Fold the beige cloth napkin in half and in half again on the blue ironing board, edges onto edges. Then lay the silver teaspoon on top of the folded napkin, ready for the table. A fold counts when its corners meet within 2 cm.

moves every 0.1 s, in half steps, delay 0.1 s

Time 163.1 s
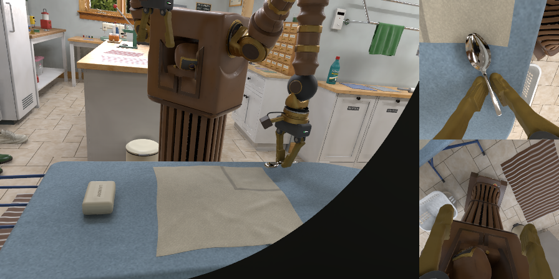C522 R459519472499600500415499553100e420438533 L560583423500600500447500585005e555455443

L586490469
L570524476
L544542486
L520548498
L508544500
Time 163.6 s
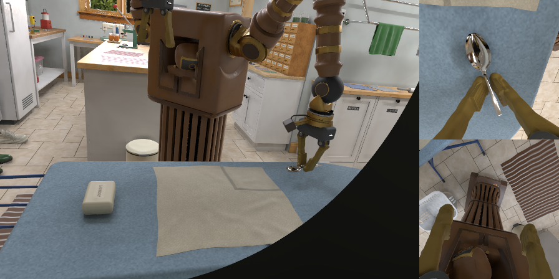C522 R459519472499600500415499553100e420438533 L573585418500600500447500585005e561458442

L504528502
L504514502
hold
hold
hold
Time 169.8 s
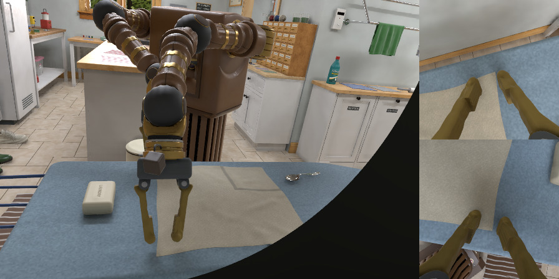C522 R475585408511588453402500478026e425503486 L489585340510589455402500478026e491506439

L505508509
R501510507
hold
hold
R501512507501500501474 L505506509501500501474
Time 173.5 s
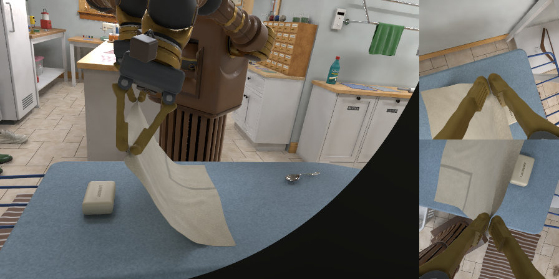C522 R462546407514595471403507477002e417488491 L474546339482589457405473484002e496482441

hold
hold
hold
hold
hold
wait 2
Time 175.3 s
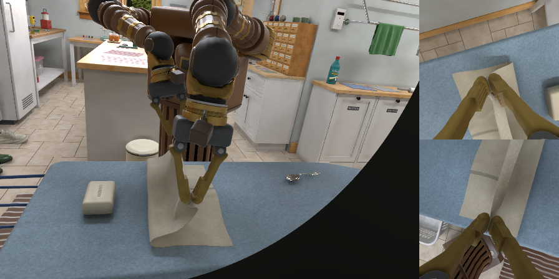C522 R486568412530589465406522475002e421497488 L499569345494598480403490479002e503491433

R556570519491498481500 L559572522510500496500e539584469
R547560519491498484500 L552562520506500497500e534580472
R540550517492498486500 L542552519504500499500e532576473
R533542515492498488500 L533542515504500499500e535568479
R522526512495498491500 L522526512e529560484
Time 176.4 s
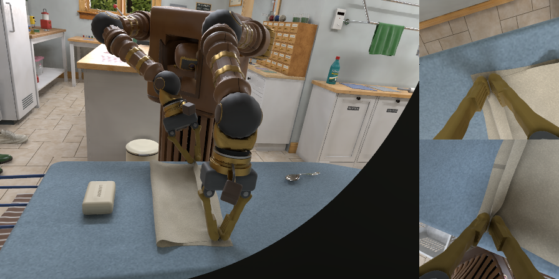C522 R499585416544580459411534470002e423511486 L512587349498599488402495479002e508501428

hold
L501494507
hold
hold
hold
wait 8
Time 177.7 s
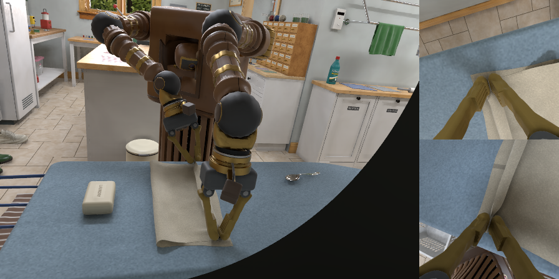C522 R499585416544580459411534470002e423511486 L512587348498599488402495479002e508501428

hold
hold
hold
hold
hold
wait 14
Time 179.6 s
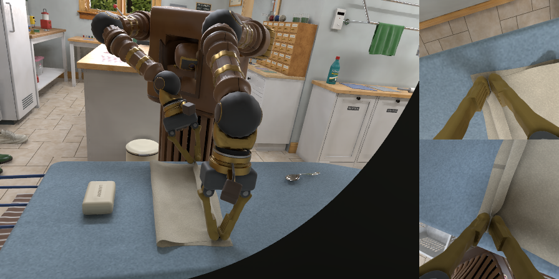C522 R499585416544580459411534470002e423511486 L512587348498599488402495479002e508501428

hold
hold
hold
hold
hold
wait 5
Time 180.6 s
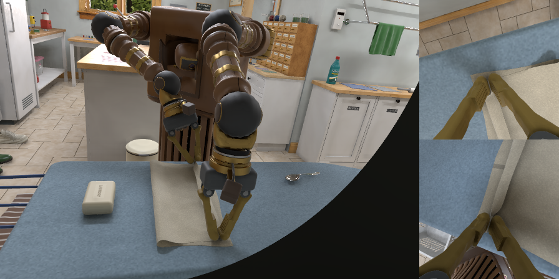C522 R499585416544580459411534470002e423511486 L512587348498599488402495479002e508501428

hold
hold
hold
hold
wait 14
R503496506500502500523 L503496509499500501523
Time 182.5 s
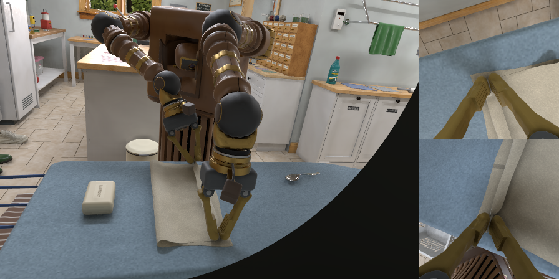C522 R499585416544580459411534470002e423511486 L512587348498599488402495479002e508501428

hold
hold
R501498507
hold
Le532528484
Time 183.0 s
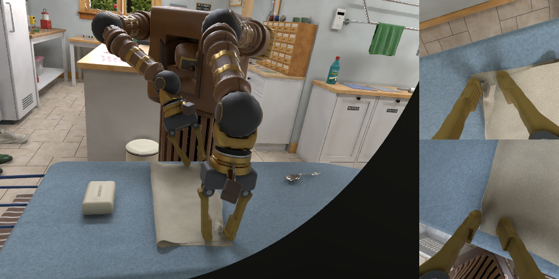C522 R499585415544580459411534471025e424511486 L512587348497599487402495479025e508501429

L504498507500500500500e546522479
Le556514478
L505494506e555518477
Le550524478
Le549530479
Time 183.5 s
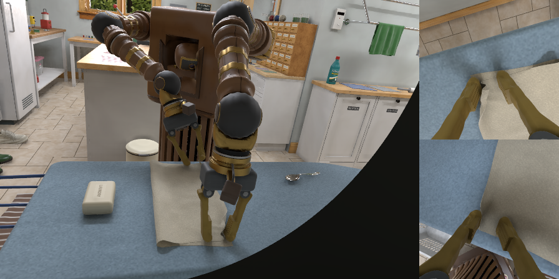C522 R499585415544580459411534471025e423511486 L512587348498599488402495479025e514497427

Le545536480
L505496509e545538480
L505496509500500500500e539544483
Le539548483
Le533554483
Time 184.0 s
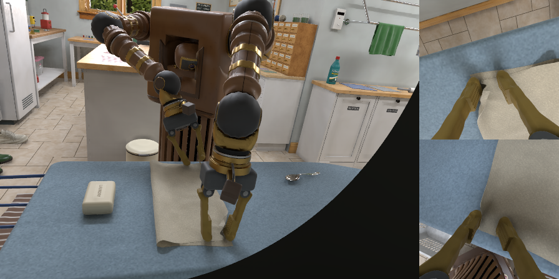C522 R499585416544580459411534471025e423511486 L512587349497599488402495479025e525493424

Le532556484
R504498507 L505496509e523556487
R519496509497500497500 L521496514506500497500e517562489
R540494514495498494500 L542498519513500496500
R555486518495498491500 L557488521517500495500
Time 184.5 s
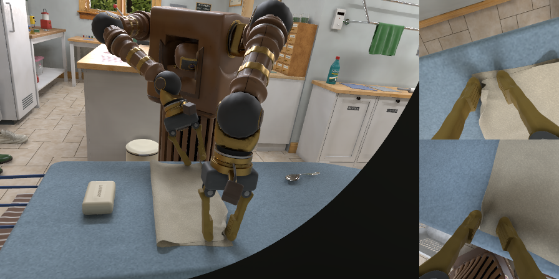C522 R500585416545579459411535471025e424511486 L513587349498599489402496478025e535494423

R556474519495498488500 L561476522519500496500
R533450524e487502504 L540462528514494498500
R499428528497500494500 L514454536509488497500
R456416538 L483462549504476499500
R426414547 L465476560501464499500
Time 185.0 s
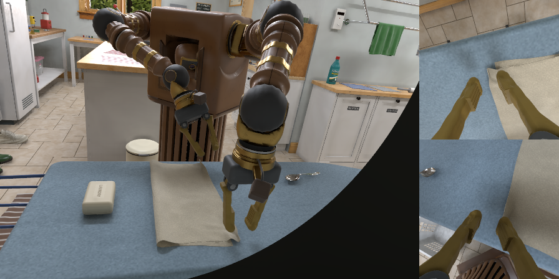C522 R506576419550575457414539469025e425508486 L521581352499600500403499474025e540494422

R404422556e391458541 L455490566500456497500
R396432561 L452494569500452497500
R389446565508500506500 L451496570499452499500
R384456566514500515500 L449496572500452500500
R381466566519500521500e420474558 L451498570500452500500
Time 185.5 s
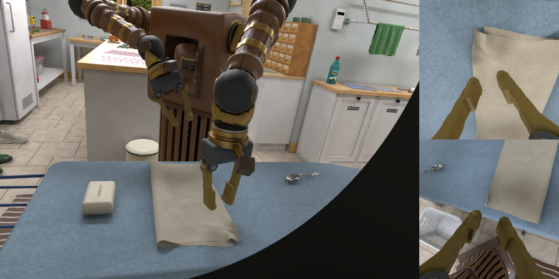C522 R485561429549576458413539470025e404494495 L511580365500600500417500445025e535480426

R378474569520500522500e424484559 L449498569500452500500
R376478569520498522500e424494562 L449498569500452500500
R374480570520498522500e431492564 L448496570500452500500
R374480570522500523500e437494564 L449496569500452500500
R374482570522500523500e444496563 L449498569500452500500
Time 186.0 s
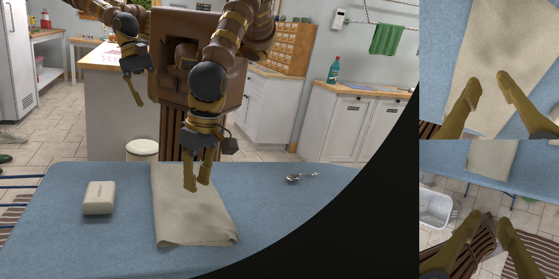C522 R459556443536588468408529474025e388485509 L499580379500600500441500419025e525471432

R374480570522500523500e449496563 L449498569500452500500
R374480570520500522500e455496563 L449498569500452500500
R374480570520500522500e459496562 L449498569500452500500
R376478572520500522500e464498561 L449498569499452501500
R374478570522500523500e468498557 L449498569499452501500
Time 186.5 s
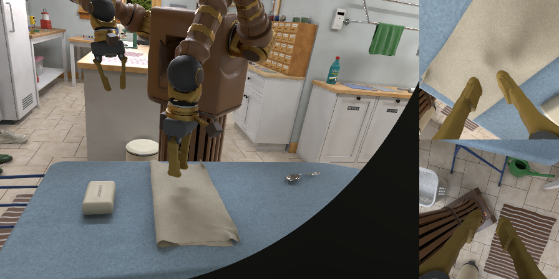C522 R432552456522596481404517477025e377481525 L488580393501600500473500404025e513466440

R373478572522500523500e474500554 L449498569500452500500
R374478570522500523500e478502550 L448498567501452501500e444516525
R376478569520500522500e481502547 L449498569501454501500e450518522
R390482561518500519500e486504535 L455500561501458501500e455518520
R410484550515500516500e491504522 L464498550500466500500e458520517
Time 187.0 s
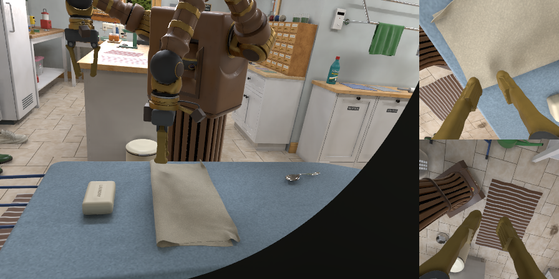C522 R406547470506600494402505479025e370479541 L477580407500600500508500400025e502463449

R442490535511500512500 L478498532500478500500
L489498518
hold
hold
hold
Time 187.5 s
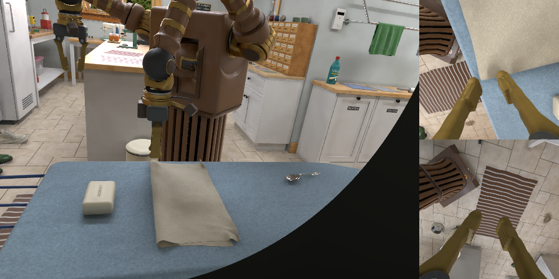C522 R396546475500600500402500479025e369478547 L472580411500600500521500402025e498462454

R501498504
hold
L506500503
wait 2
L503498503
hold
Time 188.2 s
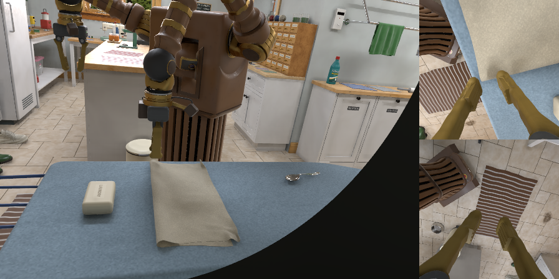C522 R396546475500600500402500479025e369478547 L473580412500600500520500402025e498462453

hold
L525502504
L552508503
L582516503
L596520504
L599524507
L595526508
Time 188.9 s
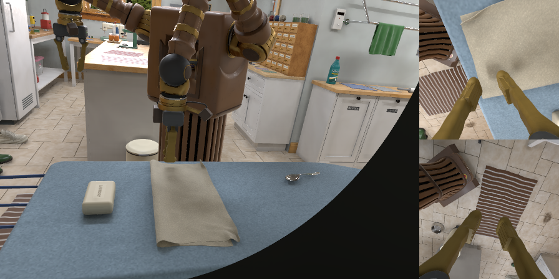C522 R396546475500600500402500479025e369478547 L484582412500600500520500402025e503461450

L582526512
L570522511
L559514514
L553506513
L550500513
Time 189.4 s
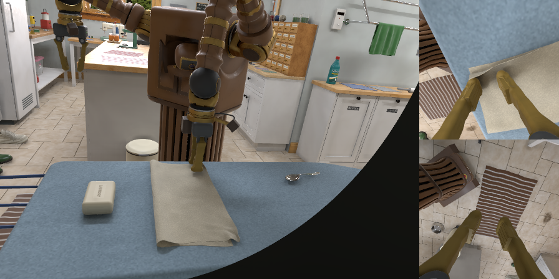C522 R396546475500600500402500479025e369478547 L500587413500600500520500402025e513461444

L548492510
L538472509
L520452506
L476448503
L432460500500498500500
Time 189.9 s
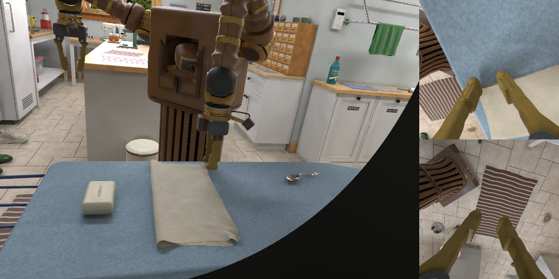C522 R396546475500600500402500479025e369478547 L509584415500600500520500402025e519457444

L395480496500496500500e423524517
L377494494
L371502494500496500500
L374504497
L390502499
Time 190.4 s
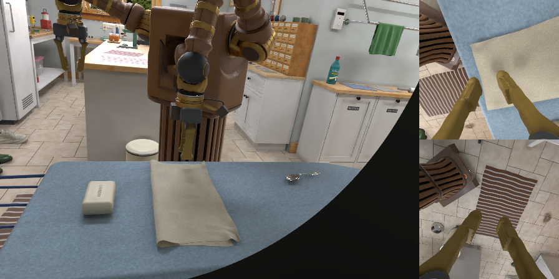C522 R396546475500600500402500479025e369478547 L489579413501600500522500403025e506457451

L414502501500498503500
L449500501
hold
hold
hold
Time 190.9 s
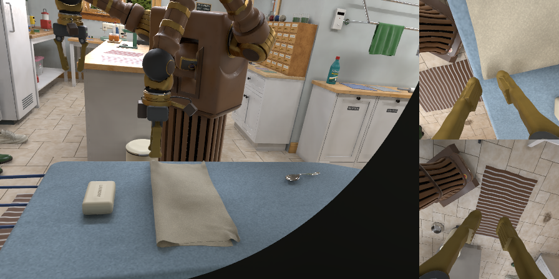C522 R396546475500600500402500479025e369478547 L472580413500600500524500403025e496462455

hold
L501522501
L501544501
L501556501
L501548501
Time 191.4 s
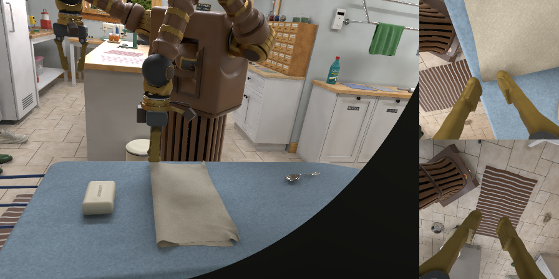C522 R396546475500600500402500479025e369478547 L472584413500600500524500403025e496464453

L501528501
L503512503
hold
hold
L503512503501498499476
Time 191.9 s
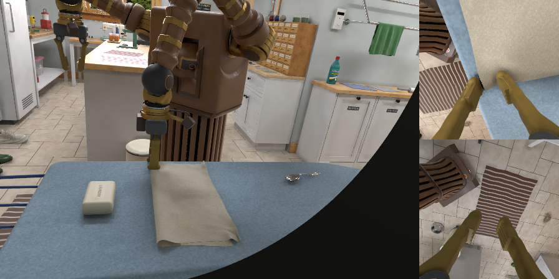C522 R396545475500600500402500479025e369478547 L472588412500600499524499403024e494468451

L503514503
hold
hold
hold
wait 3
L507494499503498500500
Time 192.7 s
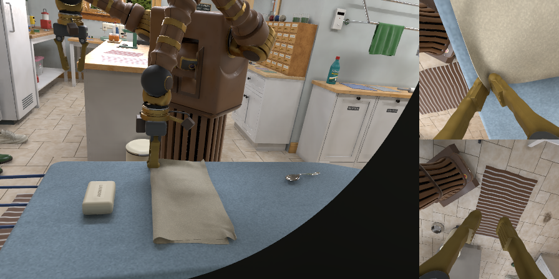C522 R396545475500600500402500479025e369478547 L472589412500600499525499403002e494469451

L516482488503494500500
L528470471501484501500
L538464459500474500500
L549470452500464500500e524516467
L554482450500458500500
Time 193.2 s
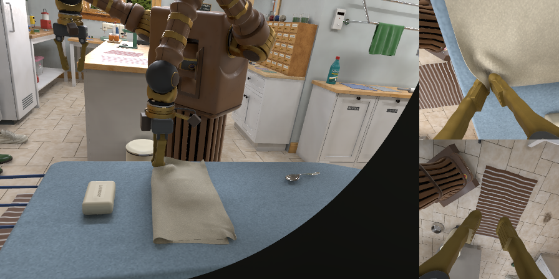C522 R396545475500600500402500479025e369478547 L476585407500600500534500406002e497467450

L556494451500456500500
L553500454500460500500
L545500458499466501500
L541500462499472499500
L535500467499476499500
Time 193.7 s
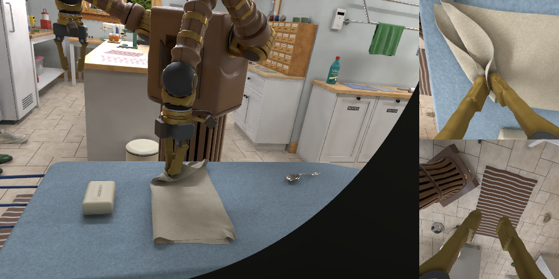C522 R396546475500600500402500479025e369478547 L486584396500600501559500420002e503467445

L531498471499480499500
L528498474499484501500
L526498476499486501500
L526498476500488500500
L526498476500490500500
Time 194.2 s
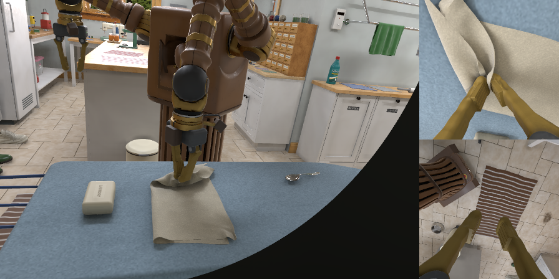C522 R396546475500600500402500479025e369478547 L492584390500600500570500428002e505469442

L526498476500492500500
L526498476500494500500
L527498473500494500500
L525498474
L525498474
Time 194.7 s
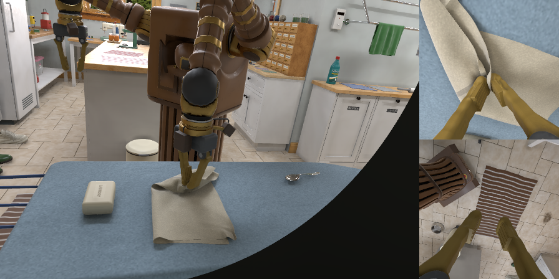C522 R396546475500600500402500479025e369478547 L497584383500600501573500432002e508472438

L524498473497498500500
L524498473
L522498471
L521498472500502500500
L520498471
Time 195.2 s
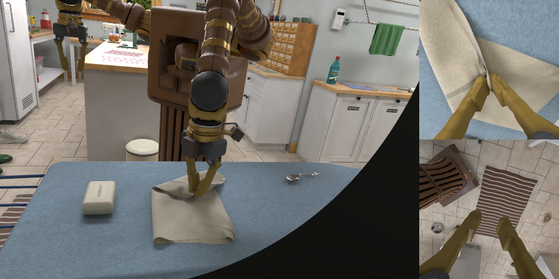C522 R396546475500600500402500479025e369478547 L502584376501600500574500433002e512475435

L517498471500504500500
L515498469499506501500
L511498468499508501500
L506498465499512501500
L499500460500516500500
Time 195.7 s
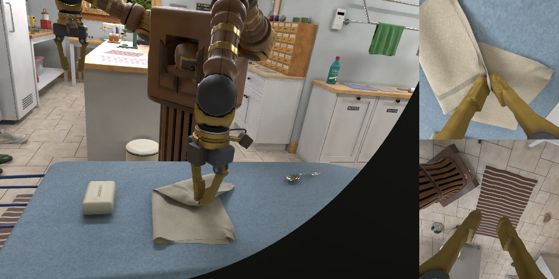C522 R396546475500600500402500479025e369478547 L505584370500600500571500430002e514479432

L490500454499522499500
L482500451493528501500
L474500451487532504500
L468500453480534505500
L463498458474536505500
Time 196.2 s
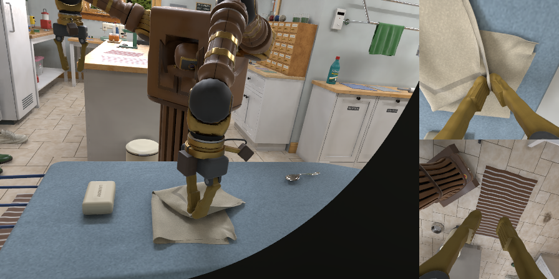C522 R396546475500600500402500479025e369478547 L501584359499600497557498418002e515488428

L458498463472536505500
L455496469470538506500
L456498473472536505500
L458500476473532503500
L463500480477526502500
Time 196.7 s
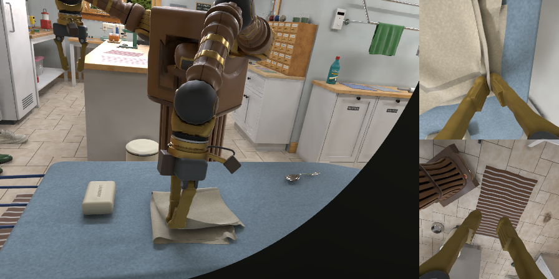C522 R396546475500600500402500479025e369478547 L492585350493597478534482408002e514490428

L468500486483518502500
L480498494489512502500
L493498501
hold
hold
